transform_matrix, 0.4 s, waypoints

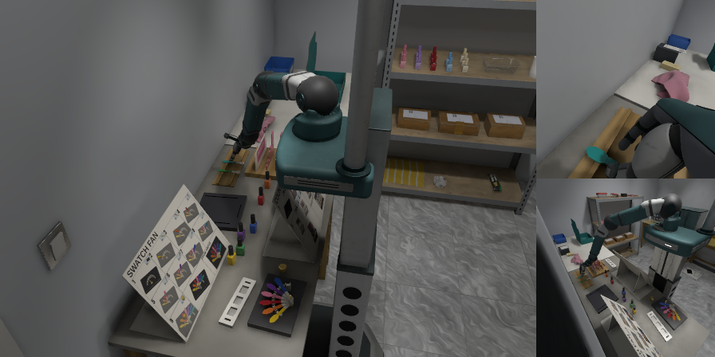R 498 -498 51, 45 11 -89, 8 -99 -8, 11, tips 15 28 124, 15 65 125, 6 44 74. Base. Camera -74 1110 1193, 20 -77 -60, -97 -23 -3
matrix: 0.890 0.080 0.449 0.498 0.036 -0.994 0.106 -0.498 0.455 -0.078 -0.887 0.051; gripper: 0.011; thumb: 0.015 0.028 0.124; index: 0.015 0.065 0.125; middle: 0.006 0.044 0.074
base: 0.000 0.000 0.000

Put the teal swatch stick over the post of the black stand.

matrix: 0.889 0.078 0.450 0.498 0.035 -0.994 0.103 -0.498 0.456 -0.076 -0.887 0.022
